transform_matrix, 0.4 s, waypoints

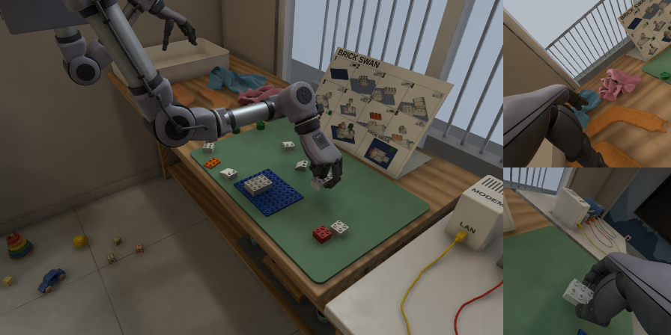R 462 -445 77, 0 -1 -100, 7 -100 1, 26, tips 15 25 124, 22 66 125, 5 66 125, -12 43 56, -28 40 51. L 415 279 262, 0 0 -100, -100 0 0, 96, tips 15 12 123, 26 -105 124, 5 -106 125, -16 -106 122, -40 -102 103. Base. Camera -88 -905 631, 46 66 -60, 82 -57 -1
right matrix: 0.997 0.073 0.000 0.462 0.073 -0.997 -0.006 -0.445 0.000 0.006 -1.000 0.077; gripper: 0.026; thumb: 0.015 0.025 0.124; index: 0.022 0.066 0.125; middle: 0.005 0.066 0.125; ring: -0.012 0.043 0.056; little: -0.028 0.040 0.051
left matrix: 0.003 -1.000 0.000 0.415 -1.000 -0.003 -0.002 0.279 0.002 0.000 -1.000 0.262; gripper: 0.096; thumb: 0.015 0.012 0.123; index: 0.026 -0.105 0.124; middle: 0.005 -0.106 0.125; ring: -0.016 -0.106 0.122; little: -0.040 -0.102 0.103
base: 0.000 0.000 0.000

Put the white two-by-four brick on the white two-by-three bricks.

right matrix: 0.870 0.493 0.003 0.426 0.493 -0.870 -0.003 -0.430 0.001 0.004 -1.000 0.083; gripper: 0.011; thumb: 0.017 0.047 0.118; index: 0.021 0.054 0.122; middle: 0.005 0.055 0.121; ring: -0.012 0.042 0.056; little: -0.027 0.040 0.051
left matrix: 0.003 -1.000 0.000 0.414 -1.000 -0.003 -0.001 0.279 0.001 0.000 -1.000 0.262
